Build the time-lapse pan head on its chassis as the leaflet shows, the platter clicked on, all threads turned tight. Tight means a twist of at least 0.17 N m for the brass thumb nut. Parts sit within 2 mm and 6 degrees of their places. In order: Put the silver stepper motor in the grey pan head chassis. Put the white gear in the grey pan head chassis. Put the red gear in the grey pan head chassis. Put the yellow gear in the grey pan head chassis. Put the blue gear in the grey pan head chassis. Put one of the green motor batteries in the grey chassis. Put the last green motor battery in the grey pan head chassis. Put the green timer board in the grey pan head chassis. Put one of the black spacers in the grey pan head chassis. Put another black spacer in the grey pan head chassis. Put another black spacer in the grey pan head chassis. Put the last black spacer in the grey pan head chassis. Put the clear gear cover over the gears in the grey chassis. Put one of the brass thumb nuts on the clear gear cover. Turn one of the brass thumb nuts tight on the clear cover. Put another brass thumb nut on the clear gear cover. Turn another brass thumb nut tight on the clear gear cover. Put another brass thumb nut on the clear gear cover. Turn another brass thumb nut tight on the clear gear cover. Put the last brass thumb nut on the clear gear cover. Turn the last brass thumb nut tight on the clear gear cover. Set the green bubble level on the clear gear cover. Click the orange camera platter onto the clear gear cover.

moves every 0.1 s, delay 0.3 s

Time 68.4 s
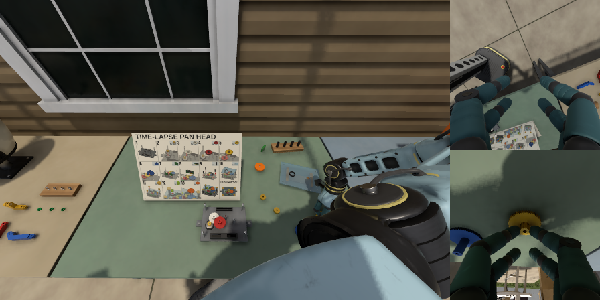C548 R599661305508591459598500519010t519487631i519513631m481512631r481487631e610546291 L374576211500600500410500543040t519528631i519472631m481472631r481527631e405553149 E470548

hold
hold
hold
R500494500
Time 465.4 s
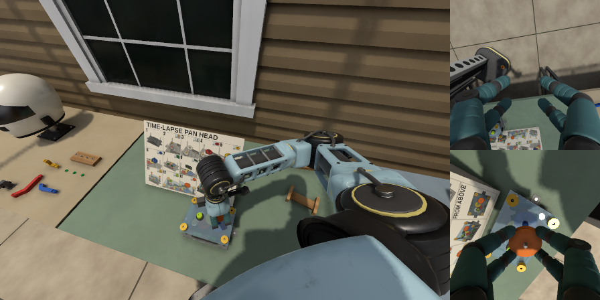C548 R493630298500600501525500403025t520481630i519521630m481521630r481480630e565582323 L374576211500600500410500543040t519528631i519472631m481472631r481527631e405553149 E470548

R502502500
R502506501499500500500
R502513501t498523490i501464481m501464480r501534482
R502519501
R502525501i501464481m501464480r501534482
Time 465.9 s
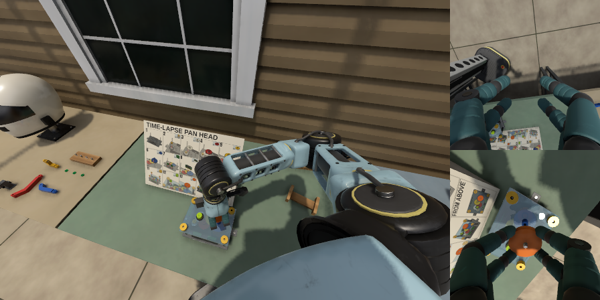C548 R493631298500600500525500403025t520481630i519521630m481521630r481480630e565582322 L374576211500600500410500543040t519528631i519472631m481472631r481527631e405553149 E470548

R502528500i501464481m501464479r501534482
R502524499
R501518499i501464481m501464479r501534482
R501511499i501464481m501464479r501534482
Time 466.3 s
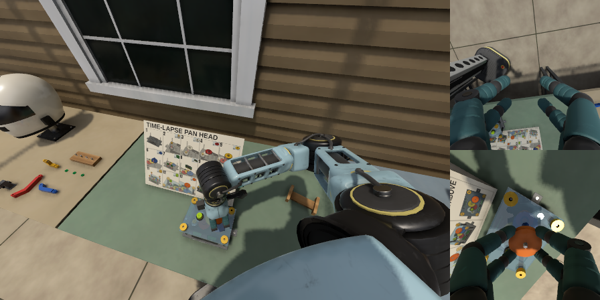C548 R493638298500600499525499403025t520480630i519521630m481521630r481480630e566585321 L374576211500600500410500543040t519528631i519472631m481472631r481527631e405553149 E470548

R501507500i501464481m501464479r501534482
Ri501464481m501464479r501534482
Ri501464481m501464479r501534482
Ri501464481m501464479r501534482
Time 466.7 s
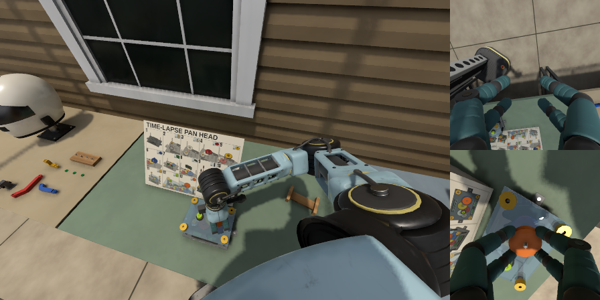C548 R493643298500600499525499403025t520480630i519521630m481521630r481480630e566586320 L374576211500600500410500543040t519528631i519472631m481472631r481527631e405553149 E470548

Ri501464481m501464479r501534482
Ri501464481m501464479r501534482
Ri501464481m501464479r502534482
R503501501i502464481m502464479r502534482
R504501504i502464481m502464479r502534482
R503501505i502464481m502464479r502534482
R501501505i502464481m502464479r502534482
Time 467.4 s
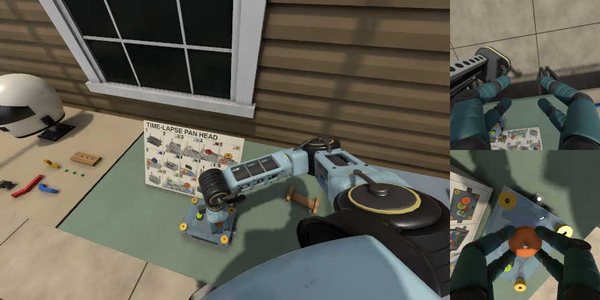C548 R493643298500600500525500403025t520480630i519521630m481521630r481480630e566586320 L374576211500600500410500543040t519528631i519472631m481472631r481527631e405553149 E470548

R498502503i502464481m502464479r502534482
R496502501i502464481m502464479r502534482
R496501497i502464481m502464479r502534482
R497501495i502464481m502464479r502534482
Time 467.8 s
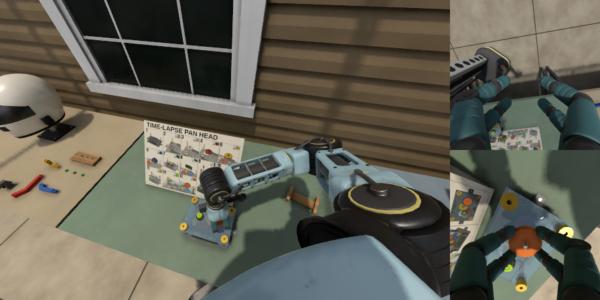C548 R493643300500600499525499403025t520481630i519521630m481521630r481480630e567586321 L374576211500600500410500543040t519528631i519472631m481472631r481527631e405553149 E470548

R498501493i502464481m502464479r502534482
R500501492i502464481m502464479r502534482
R503501492i502464481m502464479r502534482
R506501494i502464481m502464479r502534482
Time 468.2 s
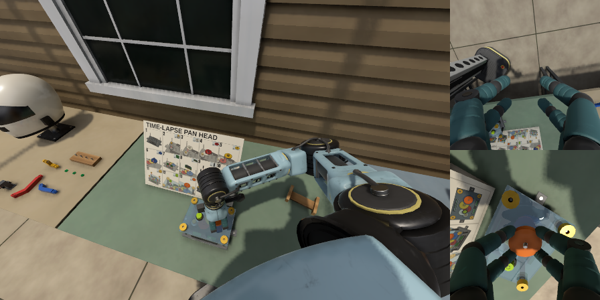C548 R492643299500600500525500403025t520480630i519521630m481521630r481480630e564587320 L374576211500600500410500543040t519528631i519472631m481472631r481527631e405553149 E470548

R508502495t498523490i502464481m502464479r502535482
R509502497i502464480m502464479r502535481
R508502500i502464481m502464479r502535482
R506502503i502464481m502464479r502535482
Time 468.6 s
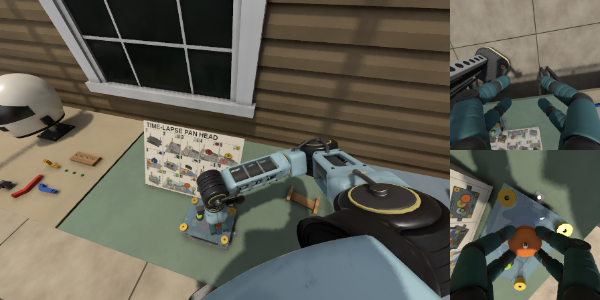C548 R493643297500600500525500403024t520480630i519521630m481521630r481480630e566587319 L374576211500600500410500543040t519528631i519472631m481472631r481527631e406553148 E470548

R503501506i502464481m502464479r502535482
R500500507i502464480m502464478r502535481
R498500504i502464480m502464478r502535481
R497500499i502464480m502464478r502534481
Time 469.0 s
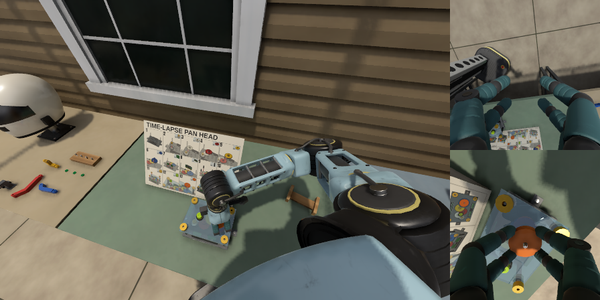C548 R494644298500600500525500403024t520480630i519521630m481521630r481480630e568586320 L374576211500600500410500543040t519528631i519472631m481472631r481527631e405553149 E470548

R497500497i502464481m502464479r502534482
Ri502464481m502464479r502535482
Ri502464481m502464479r502535482
Ri502464480m502464478r502535481
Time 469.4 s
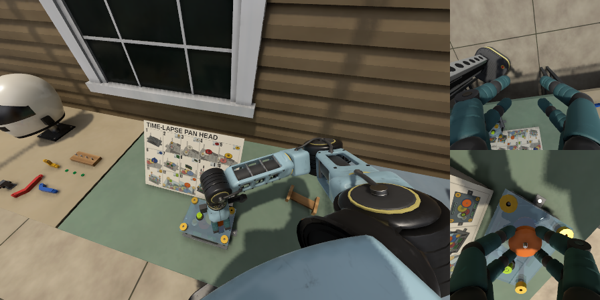C548 R493644299500600499525499403025t520480630i519521630m481521630r481480630e567586320 L374576211500600500410500543040t519528631i519472631m481472631r481527631e405553149 E470548

Ri502464480m502464478r503535481
Ri502464480m502464478r503535481
Ri503464480m502464478r503535481
Ri503464480m503464478r503535481
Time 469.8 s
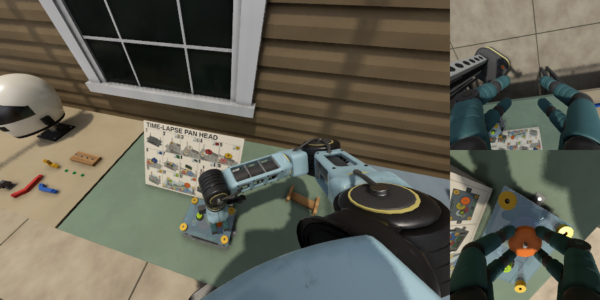C548 R493644298500600500525500403025t520480630i519521630m481521630r481480630e566587320 L374576211500600500410500543040t519528631i519472631m481472631r481527631e405553149 E470548

R502500500i503464480m503464478r503535481
R502502500i503464480m503464478r503535481
R502504500i503464480m503464478r503535481
R501505500i503464480m503464478r503535481
